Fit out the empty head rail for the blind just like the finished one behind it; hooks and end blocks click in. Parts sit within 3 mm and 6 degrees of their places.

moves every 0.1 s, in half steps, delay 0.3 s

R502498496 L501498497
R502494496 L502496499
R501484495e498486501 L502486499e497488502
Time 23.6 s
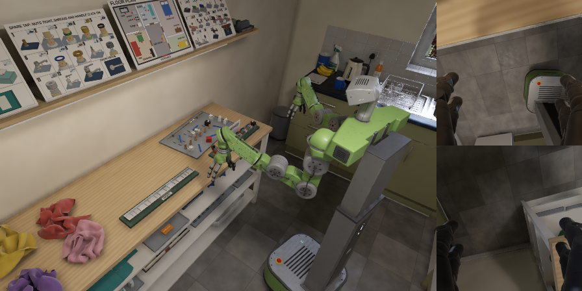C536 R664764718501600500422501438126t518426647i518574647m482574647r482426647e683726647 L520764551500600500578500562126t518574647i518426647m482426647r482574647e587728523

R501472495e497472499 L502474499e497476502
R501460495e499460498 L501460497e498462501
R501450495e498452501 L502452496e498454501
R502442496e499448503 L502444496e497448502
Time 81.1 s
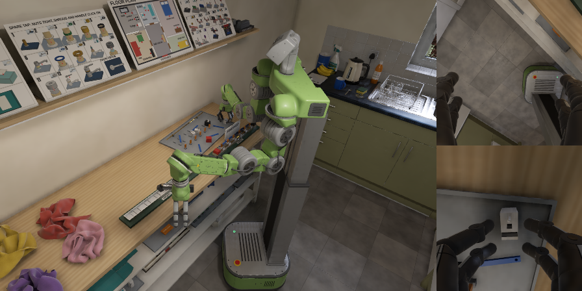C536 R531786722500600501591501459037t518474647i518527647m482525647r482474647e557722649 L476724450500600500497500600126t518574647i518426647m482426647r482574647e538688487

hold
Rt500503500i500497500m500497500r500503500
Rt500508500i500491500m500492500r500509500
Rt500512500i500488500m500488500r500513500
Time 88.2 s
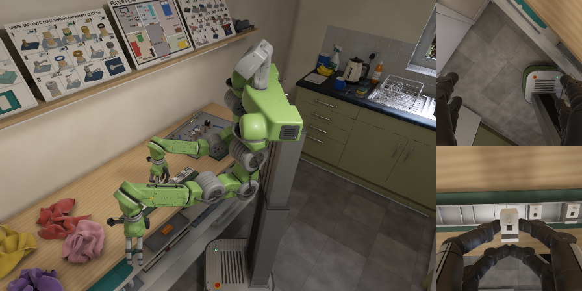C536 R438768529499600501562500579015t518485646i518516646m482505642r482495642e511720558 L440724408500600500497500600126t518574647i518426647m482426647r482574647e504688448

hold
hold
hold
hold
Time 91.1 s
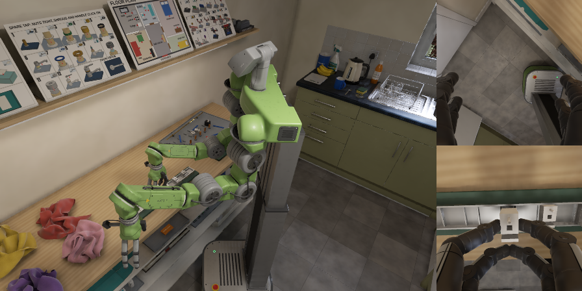C536 R436774527499600500562500579015t518485646i518516646m482505642r482495642e508723554 L438724407500600500497500600126t518574647i518426647m482426647r482574647e500688444

hold
R501500501
hold
hold
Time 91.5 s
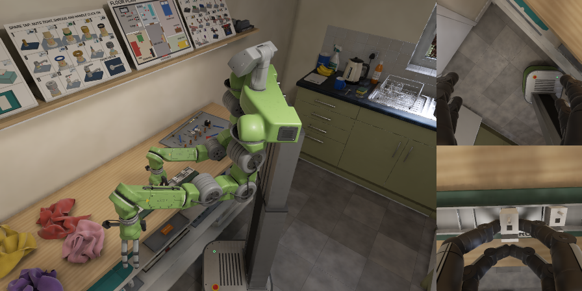C536 R437780526499600500562501579015t518485646i518516646m482505642r482495642e509726554 L438724407500600500497500600126t518574647i518426647m482426647r482574647e500688444

hold
R503502500
R503504500497500500500
R503504500
R501506501
R501508501
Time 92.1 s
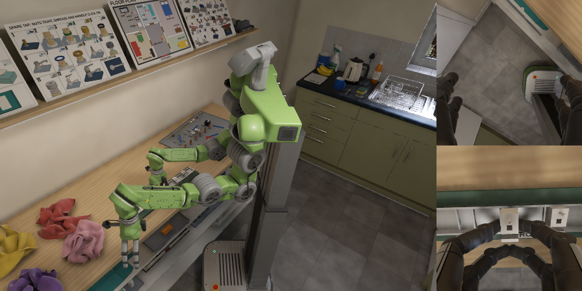C536 R437780526498600500562501579015t518485646i518516646m482505642r482495642e509726554 L438724407500600500497500600126t518574647i518426647m482426647r482574647e500688444

R503510503
R501510501
R501510501
R501510501
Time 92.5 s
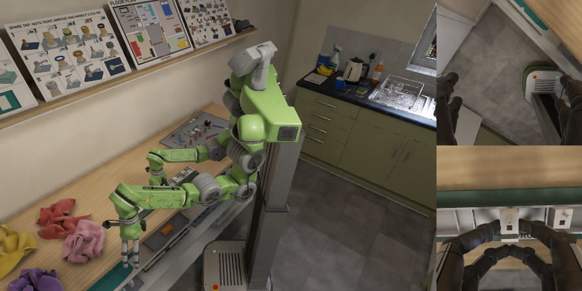C536 R437782526499600499562501579015t518485646i518516646m482505642r482495642e509726555 L438724407500600500497500600126t518574647i518426647m482426647r482574647e500688444

R501510501
R501506501
hold
hold
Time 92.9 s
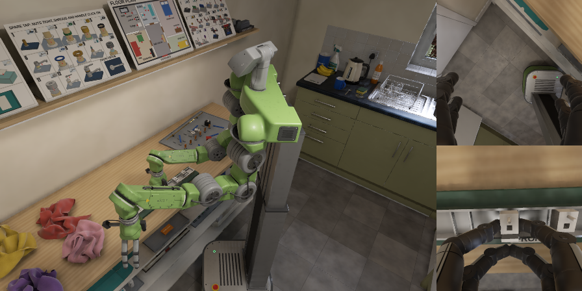C536 R437785526499600499562501579015t518485646i518516646m482505642r482495642e509727555 L438724407500600500497500600126t518574647i518426647m482426647r482574647e500688444

R501500501
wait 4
Rt500515493i499477490m500485492r500515492
Rt500501500i500499500m500499500r500501500
Rt500499500i500501500m500501500r500499500
R501500501t500498500i500501500m500501500r500499500
Rt500498500i500501500m500501500r500499500
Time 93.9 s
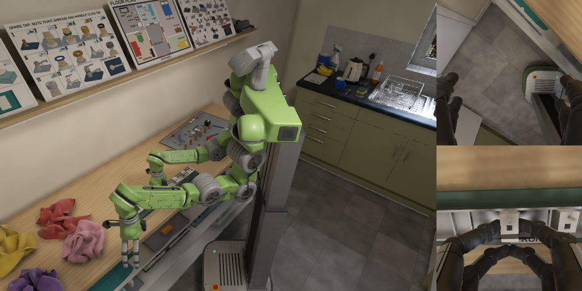C536 R437785526498600499562502579015t518485646i518516646m482505642r482495642e509727555 L438724407500600500497500600126t518574647i518426647m482426647r482574647e500688444

Rt500498500i500502500m500502500r500498500
Rt500492500i500507500m500512502r500488502
Ri500508500m500514503r500486503
Rt500495500i500505500m500514503r500487503
Ri500501500m500509502r500491502
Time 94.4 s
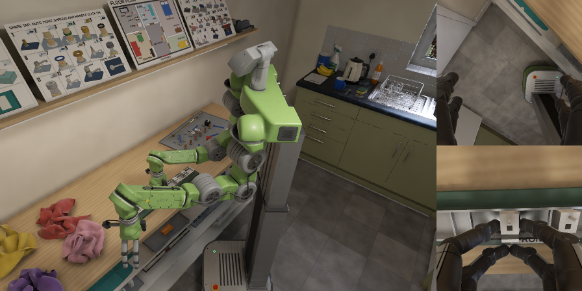C536 R437785526499600499562501579022t518482646i518520647m482508643r482492643e509727555 L438724407500600500497500600126t518574647i518426647m482426647r482574647e500688444

R501496501m500505501
R503492503
R503482506500502500500m500502500
R502468509r500499500
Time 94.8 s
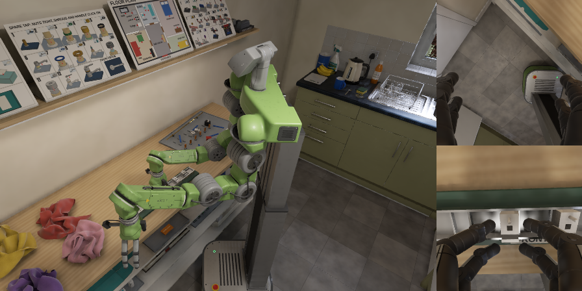C536 R437785526499600499562502579035t518475646i518526647m482522646r482478646e509727555 L438724407500600500497500600126t518574647i518426647m482426647r482574647e500688444

R502464523500508500500
R504464545499516501500
R504472572499526501500
R504484599499536501500
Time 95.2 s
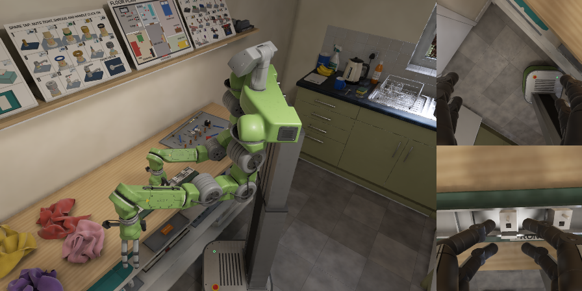C536 R437781526498600499562502578034t518475646i518525647m482525646r482476647e509726555 L438724407500600500497500600126t518574647i518426647m482426647r482574647e500688444

R502492615497542503500
R501496625497544503500
R501498627497542503500
R499496626497542503500
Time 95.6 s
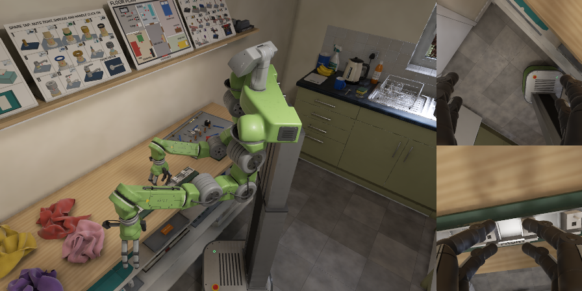C536 R437775541497600498576504565034t518475646i518525647m482525646r482475647e513726560 L438724407500600500497500600126t518574647i518426647m482426647r482574647e500688444

R501496625499540501500
R509498622499540501500
R519500621497540503500
R528502621496540501500
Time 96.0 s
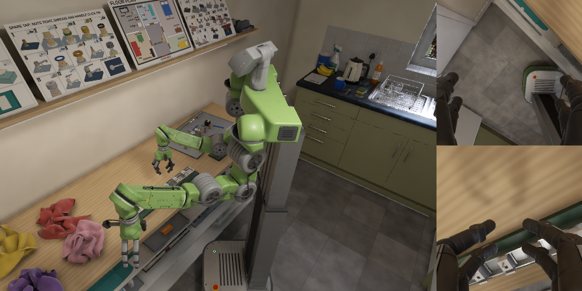C536 R437774568493600496592508538034t518475646i518525647m482525646r482475647e517727565 L438724407500600500497500600126t518574647i518426647m482426647r482574647e500688444

R535502620496538501500
R540500621497540500500
R543498621497542500500
R542498619496542501500
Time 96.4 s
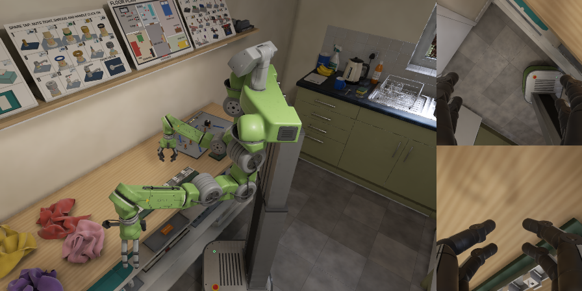C536 R440774590491599495599510512034t518475646i518525647m482525646r482475647e517727571 L438724407500600500497500600126t518574647i518426647m482426647r482574647e500688444

R541498618494542500500
R541496618494542500500
R541496618494542500500
R541498618494544500500
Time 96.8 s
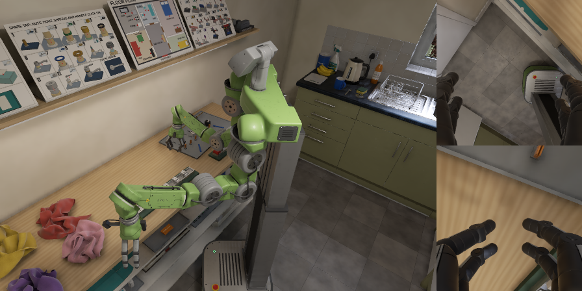C536 R449774616489599494598510482034t518475646i518525647m482525646r482475647e517727577 L438724407500600500497500600126t518574647i518426647m482426647r482574647e500688444

R539498616494544500500
R538498618493546501500
R538498615492544500500
R535502606493540498500
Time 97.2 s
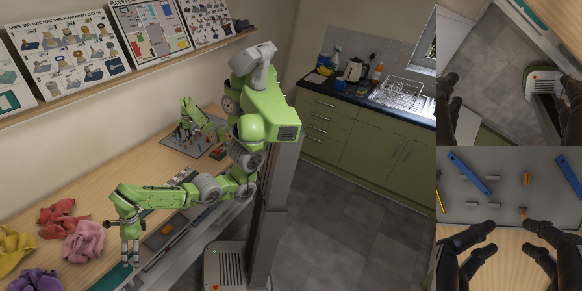C536 R459774644486599492585508448034t518475646i518525647m482525646r482475647e514725590 L438724407500600500497500600126t518574647i518426647m482426647r482574647e500688444

R528506589496534498500
R521510565497526500500
R513512537499516501500
R505510514
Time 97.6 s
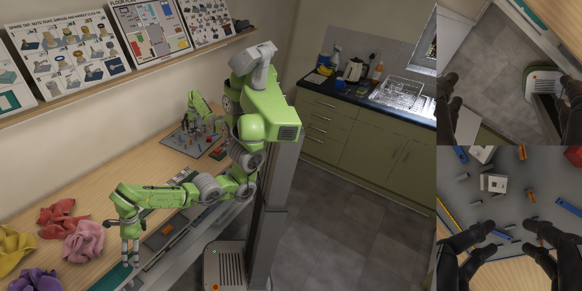C536 R467774668483598490564503423034t518475646i518525647m482525646r482475647e512720607 L438724407500600500497500600126t518574647i518426647m482426647r482574647e500688444

R501506501503502500500
hold
hold
R500498500500500500500
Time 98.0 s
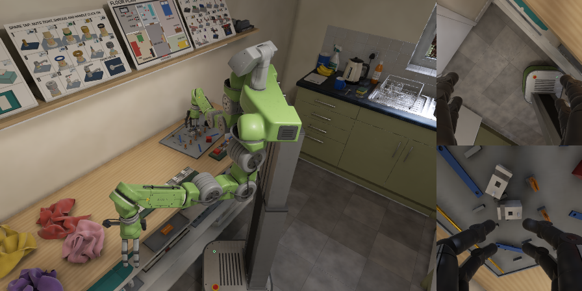C536 R470777678482598489554501416034t518475646i518525647m482525646r482475647e512717614 L438724407500600500497500600126t518574647i518426647m482426647r482574647e500688444

hold
hold
R503506497t500494500i500506500m500506500r500494500
R504514496500498500500t500492500i500508500m500508500r500492500
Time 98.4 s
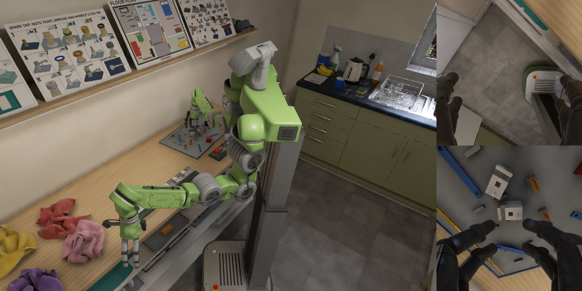C536 R470777678482598490553501416034t518475646i518525647m482525646r482475647e512717614 L438724407500600500497500600126t518574647i518426647m482426647r482574647e500688444

R504526496
R503532497
R503528497
R503520497
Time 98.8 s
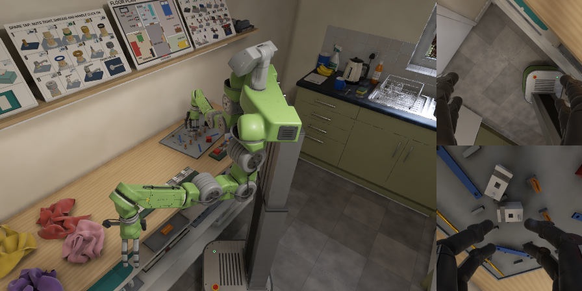C536 R470779678482598490554501416042t518471646i518529647m482529646r482471647e512718614 L438724407500600500497500600126t518574647i518426647m482426647r482574647e500688444

hold
hold
hold
hold
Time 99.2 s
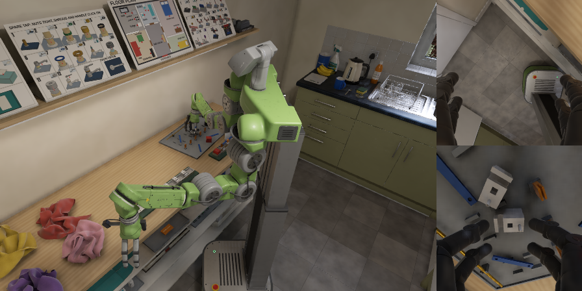C536 R470785678482598489554501416050t518467646i518533647m482533646r482467647e512719614 L438724407500600500497500600126t518574647i518426647m482426647r482574647e500688444

hold
R502498496
hold
hold
hold
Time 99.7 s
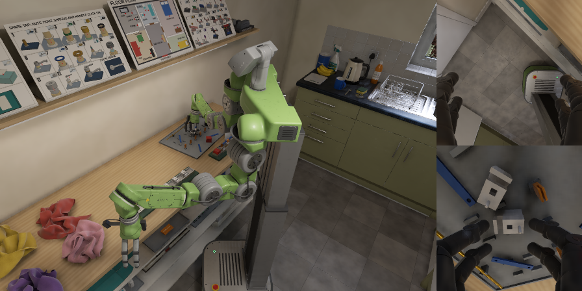C536 R470785678482598490554501416050t518467646i518533647m482533646r482467647e512719614 L438724407500600500497500600126t518574647i518426647m482426647r482574647e500688444

Rt500505500i500494500m500495500r500506500
Rt500510500i500489500m500489500r500511500
Rt500511500i500488500m500488500r500512500
Rt500504500i500496500m500496500r500503500
Rt500507498i500487496m500490497r500511496
Rt500519493i500471488m500476490r500525489
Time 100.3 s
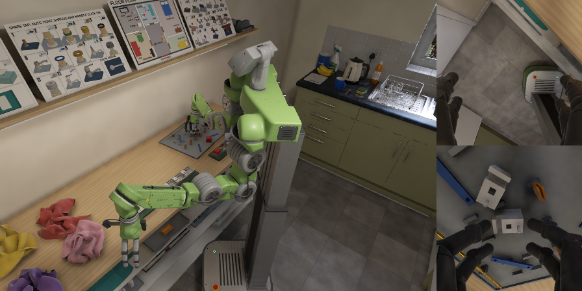C536 R470786677482598490554501416041t518472646i518529647m482529646r482472647e512720614 L438724407500600500497500600126t518574647i518426647m482426647r482574647e500688444

Rt500529487i500458478m500463480r500538479
Rt500529486m500470483r500530483
Rt500532485i500458477m500478488r500521488
Rt500531486i500459479m500480490r500519490
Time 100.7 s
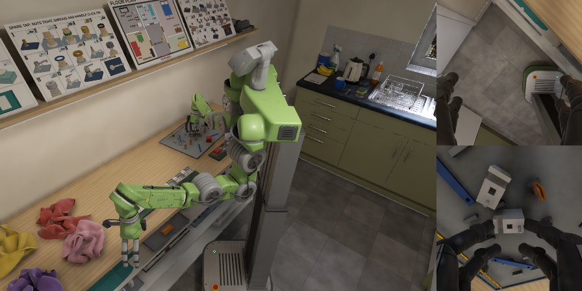C536 R470786677482598490554501416033t518475646i518524646m482516644r482485643e512720614 L438724407500600500497500600126t518574647i518426647m482426647r482574647e500688444

Rt500530487
Rt501529487r500519490
Rt501528488i500460481m500482490r500518491
R501494499t500527489i500462482m500484491r500516491
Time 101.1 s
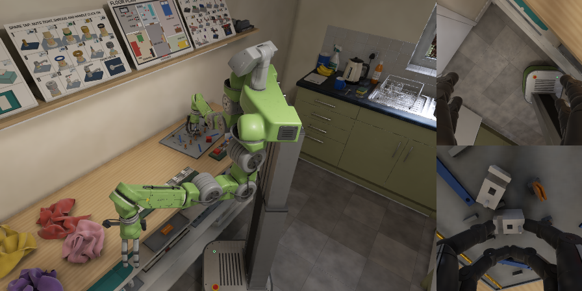C536 R470786677482598490554501416031t518477646i518524646m482506640r482496640e512720614 L438724407500600500497500600126t518574647i518426647m482426647r482574647e500688444

R501486499t500526490i500463483m500485492r500515492
R502476496501498499500t500525490i500464484r500514492
R500464494m500486493r500514493
R497456481503490500500t500524491i500466485m500487493r500513493
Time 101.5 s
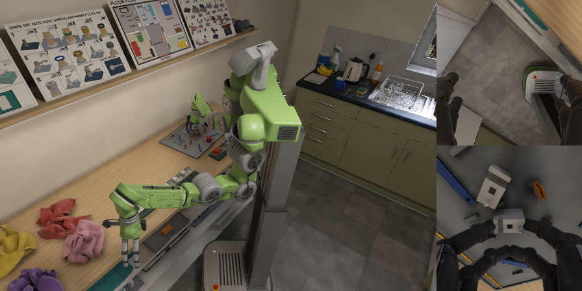C536 R470785677482598490554501416031t519477646i518524646m482506641r482496640e512720614 L438724407500600500497500600126t518574647i518426647m482426647r482574647e500688444

R492458461504478502500i500466486r500512494
R483468437508464500500t500523491i500467486m500488494r500511494
R472482411511450500500m500489494
R466494390513440499500t500522492i500468487m500489495r500510495
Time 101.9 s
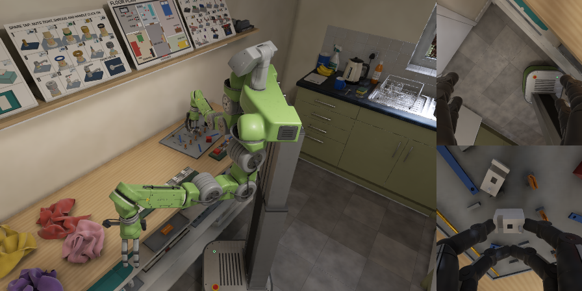C536 R469777675483598491559503419031t519477646i518524646m482506641r482495641e512719612 L438724407500600500497500600126t518574647i518426647m482426647r482574647e500688444

R465498377513432499500t499521492i500469487m500490495r500509495
R467498376513430499500
R465498377511430498500t500520493i501470488m500491495r500509496
R465500380511430498500i501470488
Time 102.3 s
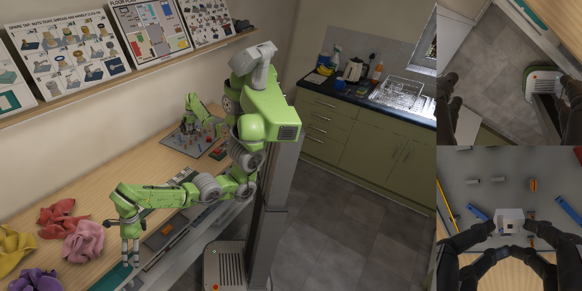C536 R462774655486599494585509447032t519477646i518524647m482506641r482495641e513723598 L438724407500600500497500600126t518574647i518426647m482426647r482574647e500688444

R462500380510430496500
R462500380509430495500
R462500380509430495500
R461500378507430496500i501471489m500492496r500508496
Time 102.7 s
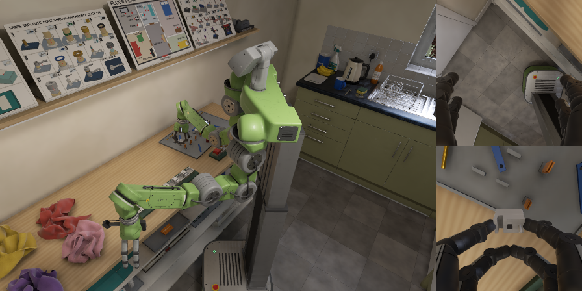C536 R455774633490599498599510491032t518476646i518524647m482506641r482495641e516726581 L438724407500600500497500600126t518574647i518426647m482426647r482574647e500688444

R460502377506430495500
R461502378506432495500
R464502378505432493500t500519493i501472489r500507496
R468500383503432492500i501472489
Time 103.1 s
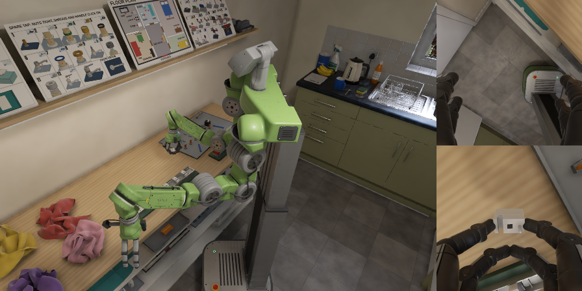C536 R445774603494600502588504548032t519476646i518524647m482507641r482495641e518726572 L438724407500600500497500600126t518574647i518426647m482426647r482574647e500688444

R471500383503432492500i501472489
R467500381503430492500i501472489
R464500381502430490500
R464500378502430490500i501471489
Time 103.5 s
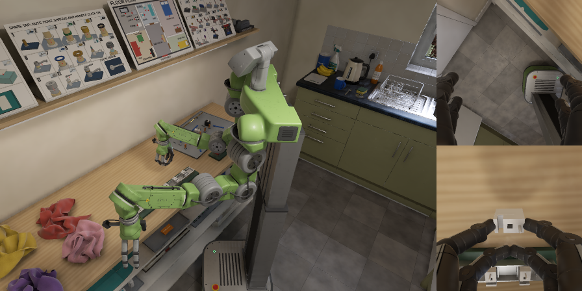C536 R437774577499600505553496585032t519477646i518524647m482507641r482495641e514724567 L438724407500600500497500600126t518574647i518426647m482426647r482574647e500688444

R465498377500430489500i501471489e440466455 Le499502499
R465496377499432487500i501471489
R465496380499432487500i501471489
R465496380498430489500i501471489
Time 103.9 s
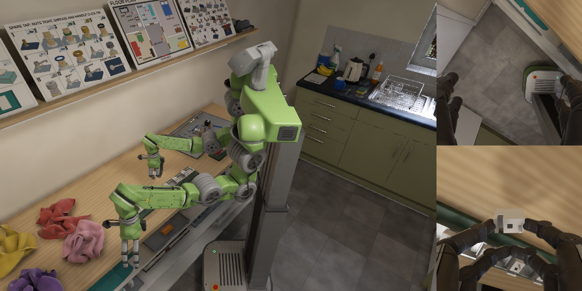C536 R429775551504599509503491600032t519476646i518524647m482507641r482495641e504720560 L438724407500600500497500600126t518574647i518426647m482426647r482574647e500688444

R467494381496432487500i502471489
R471496388496436487500i502471489
R476502400495444488500i502472489
R482508424495456491500i502472489
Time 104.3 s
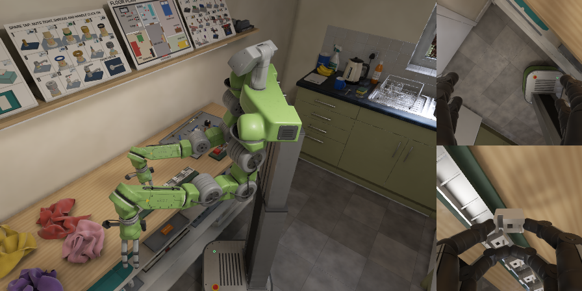C536 R421774525509599513453493588032t519476646i518524647m482507641r482495641e490711548 L438724407500600500497500600126t518574647i518426647m482426647r482574647e500689444

R488514451496472496500i502472489
R494514476499486499500i502471489
R496512493497494500500t499520493i502471489
Ri502471489
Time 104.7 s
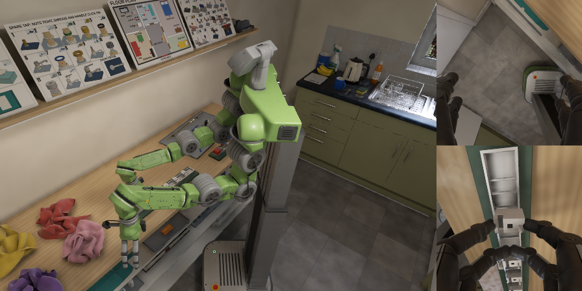C536 R416776505513598516424500565032t519477646i518524647m482507641r482495641e477701533 L438724406500600500497500600126t518574647i518426647m482426647r482574647e500689444

R501502501i502471489
R503500503i502472489
Rt500519493i502472489r500507497
Ri502472489
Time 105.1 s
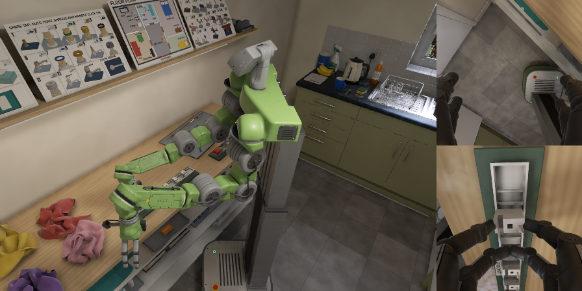C536 R415778503513598515421501561032t518477646i518524647m482507641r482495641e474700530 L438724407500600500497500600126t518574647i518426647m482426647r482574647e500689444

Ri502472490m500493497
Ri502472490
R503498506i502472490
Ri502472489
R503498506i502472489
Ri502473489r500506497
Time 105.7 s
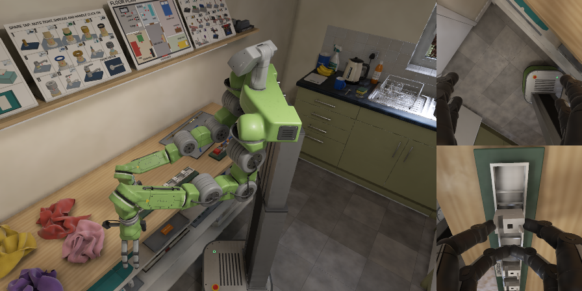C536 R415778503513598515421501561032t518477646i518524647m482507641r482495641e474700531 L438724407500600500497500600126t518574647i518426647m482426647r482574647e500688444

Ri502473490
Ri502473490
R504498502500502503500i502473490
R503500500498504507500i502473490
R503502500t501518494i502473490
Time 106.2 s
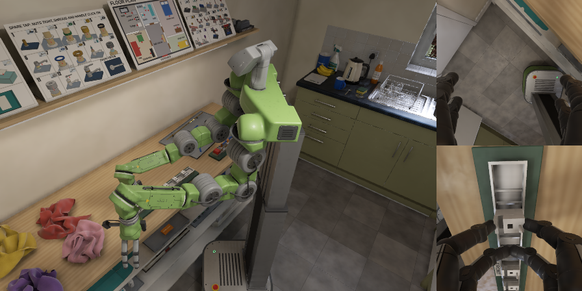C536 R415778504513598515421501561032t518477646i518525647m482507641r482495641e474700531 L438724407500600500497500600126t518574647i518426647m482426647r482574647e500689444

R503504503i501473490
R503508503i501473490
R503510503i501473490m500494497
R503510503i501473490
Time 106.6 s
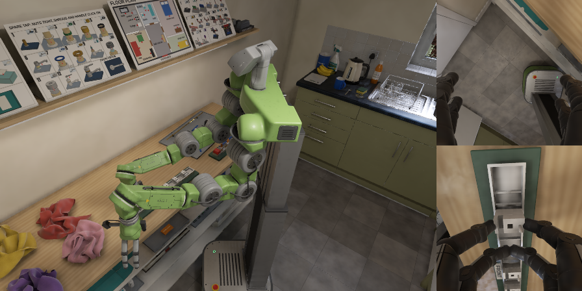C536 R415779503510598514422499563032t518477646i518525647m482507641r482495641e476702532 L438724407500600500497500600126t518574647i518426647m482426647r482574647e500688444

R501508501i502474490
R503510503i502474490
R503512503i502474490
R501498501i502474491r500505498
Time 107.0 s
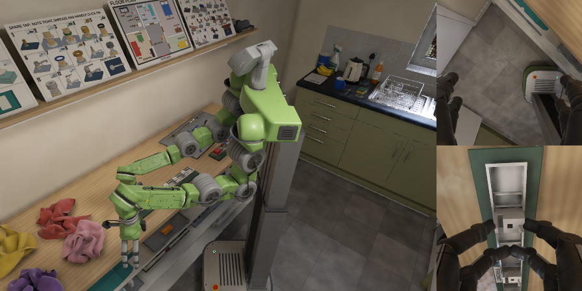C536 R415781503510598515422499563032t519477646i518524647m482507641r482495641e475703531 L438724407500600500497500600126t518574647i518426647m482426647r482574647e500689444

Ri502474491
Ri502476491
Ri502476491
Ri502476491
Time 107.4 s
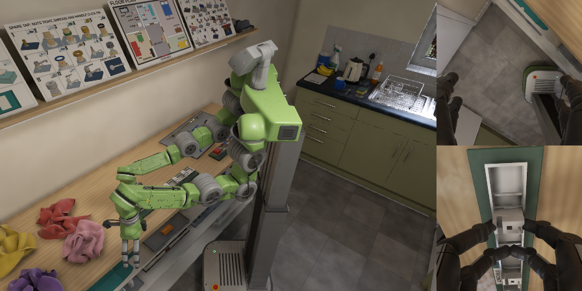C536 R415781503510598514422499563028t519479646i518522646m482507641r482495641e475703531 L438724407500600500497500600126t518574647i518426647m482426647r482574647e500689444

Ri502476491
R504498504t499515495i502477492m500495498r500505498
R504496504t499514495i502479493m500497499r500503499
R503490503t500513495i502480493m500498499r500501499
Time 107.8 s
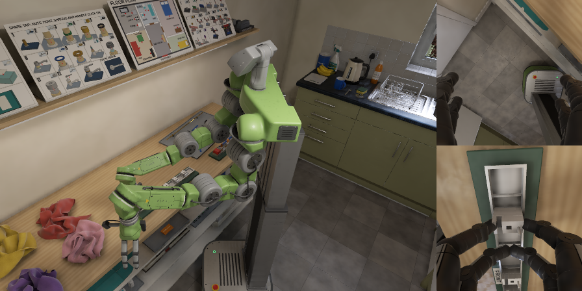C536 R415782503510598515422499563029t519478646i518523646m482507641r482495641e475703531 L438724406500600500497500600126t518574647i518426647m482426647r482574647e500688444

Ri502481494m500499500r500501500
R503494503t500512496i502482494m500501500r500499500
Ri502482494
Rt500513495i502481493m500499499r500501499
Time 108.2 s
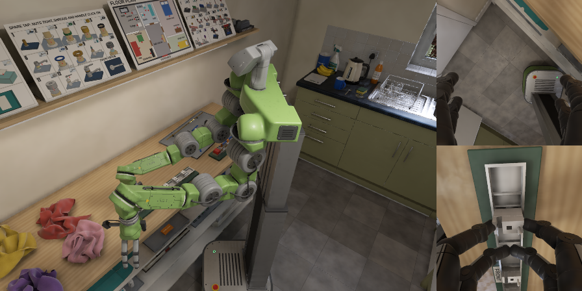C536 R415781503510598514422499563030t518477647i518523647m482507642r482494641e475703532 L438724407500600500497500600126t518574647i518426647m482426647r482574647e500689444

Rt500515495i502479493m500497499r500503499
R501500501504500496500i502478492m500496498r500504498
R499500499510500491500t500517494i502476491m500494497r500506498
R500498497513500488500i502475491
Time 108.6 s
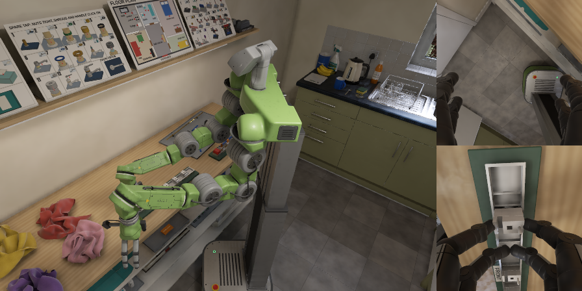C536 R415780504510598514422499563032t518476647i518524647m482508642r482493641e475702532 L438724407500600500497500600126t518574647i518426647m482426647r482574647e500688444

R501496499510500491500i502476491m500495498r500505498
Ri502476491r500504498e474464483
R504496504501500499500i502476492
Ri502477492m500496498e492478494
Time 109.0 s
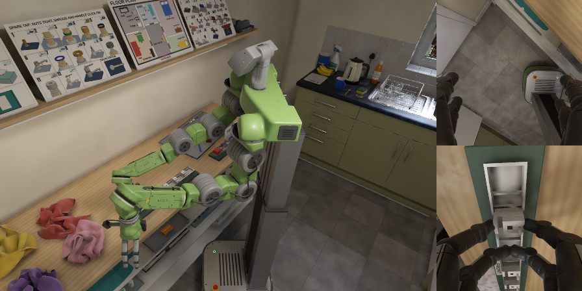C536 R415781503516596521422500563032t518476647i518524647m482507641r482495641e469695527 L438724407500600500497500600126t518574647i518426647m482426647r482574647e500689444

Ri502477492
R506498503t500517494i502477492r500503499
R506502503i502477492
R506504503i502477492e507520505
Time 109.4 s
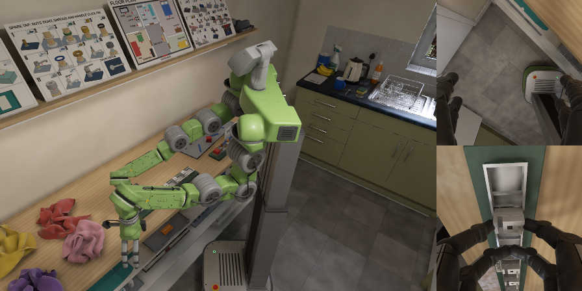C536 R415781503519595523422500563032t518476647i518524647m482507642r482495641e465689524 L438724407500600500497500600126t518574647i518426647m482426647r482574647e501689444

R506504503i502477492e511530509
R507504505499500501500i502477492e510532507
R508508506i502477492e503510503
R508510506i502477492e496488498
